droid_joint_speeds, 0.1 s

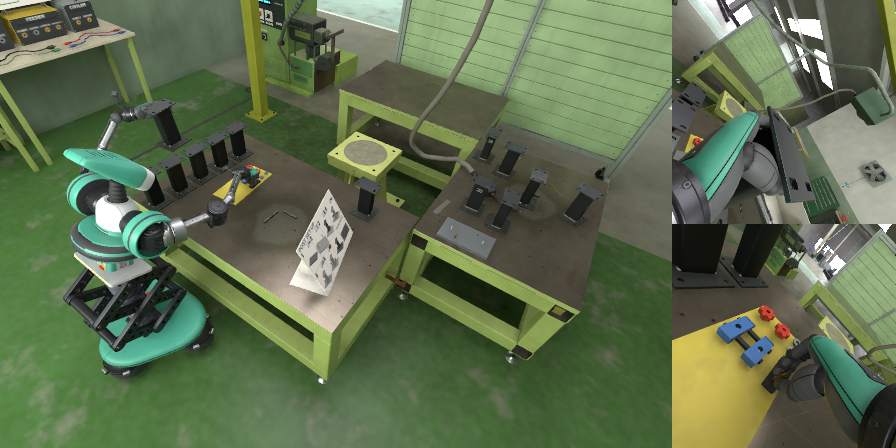R joints 98 14 -77 48 62 -46 18, 805 -52 45, 13 4 -99, 93 34 14, 0, tips 15 38 124, 24 53 125, 6 55 125, -10 40 59, -21 40 53. L joints 71 62 -5 112 105 -44 86, 546 203 528, 9 -98 17, -100 -9 1, 69, tips 6 -4 124, 18 -87 125, 3 -88 126, -13 -90 122, -28 -105 102. Torso joints 91. Base. Camera -290 -1325 1414, 59 36 -72, 57 -82 6

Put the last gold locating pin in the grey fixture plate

[0.17, 0.03, 0.10, 0.09, 0.05, -0.24, -0.02, 1.00, 0.000, 0.000, 0.000, 0.000, 0.000, 0.000, 0.000, 0.000, 0.000, 0.000, 0.000, 0.000, -0.003, 0.005, -0.009, 0.00, 0.00, 0.00, 0.00, 0.00, 0.00, 0.00, 0.44, 0.000, 0.000, 0.000, 0.000, 0.000, 0.000, 0.000, 0.000, 0.000, 0.000, 0.000, 0.000, 0.000, 0.000, 0.000, 0.000, 0.000, 0.000, 0.00]
